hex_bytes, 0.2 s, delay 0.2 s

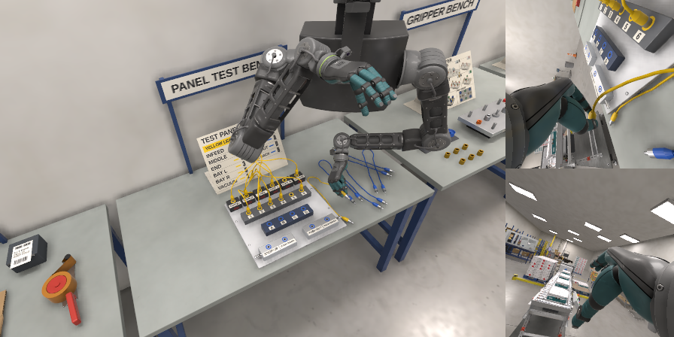R 244 371 586, 46 65 -61, 12 -72 -68, 96, tips 15 -12 123, 21 106 124, 4 106 125, -13 107 122. L 308 992 880, 41 78 -48, 76 0 65, 2, tips 16 -34 124, 17 -58 125, 7 -45 63, -10 -43 56. Base. Camera 1109, -6 68 73, 100 9 0

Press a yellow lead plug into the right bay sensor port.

8008008008008008000008008008008008008008008008008008008008487B96A586C9818C5FFF800800800800800800800800800800800800800800800
